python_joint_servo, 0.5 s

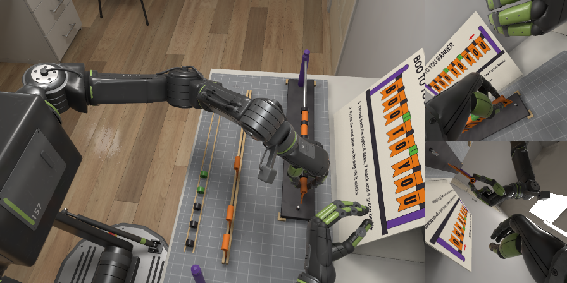R joints 71 9 -45 35 -31 54 5, 734 7 238, 83 55 12, -56 79 27, 6, tips 15 36 124, 21 58 125, 4 58 125, -13 58 122, -28 60 109. L joints 76 20 -54 75 41 -87 40, 648 124 134, 0 0 -100, -100 -1 0, 3, tips 16 -33 124, 16 -57 125, 7 -45 63, -10 -43 56, -21 -42 51. Torso joints 380. Base. Camera 561 -283 844, -16 57 -81, 98 17 -7
right.servo_j([1.239, 0.153, -0.778, 0.612, -0.549, 0.944, 0.088])
right.gripper.move(0.006)
right.move_thumb(0.015, 0.036, 0.124)
right.move_index(0.021, 0.058, 0.125)
right.move_middle(0.004, 0.058, 0.125)
right.move_ring(-0.013, 0.058, 0.122)
right.move_little(-0.028, 0.060, 0.109)
left.servo_j([1.318, 0.357, -0.939, 1.312, 0.720, -1.525, 0.703])
left.gripper.move(0.003)
left.move_thumb(0.016, -0.033, 0.124)
left.move_index(0.016, -0.057, 0.125)
left.move_middle(0.007, -0.045, 0.063)
left.move_ring(-0.010, -0.043, 0.056)
left.move_little(-0.021, -0.042, 0.051)
torso.move(0.380)
base.move(0.000, 0.000, 0.000)

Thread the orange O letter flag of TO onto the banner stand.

right.gripper.move(0.007)
right.move_index(0.021, 0.057, 0.126)
right.move_little(-0.027, 0.060, 0.109)
left.servo_j([1.304, 0.419, -0.914, 1.336, 0.744, -1.517, 0.661])
left.gripper.move(0.000)
left.move_thumb(0.016, -0.044, 0.121)
left.move_index(0.018, -0.045, 0.122)
left.move_ring(-0.010, -0.042, 0.057)
left.move_little(-0.021, -0.042, 0.050)
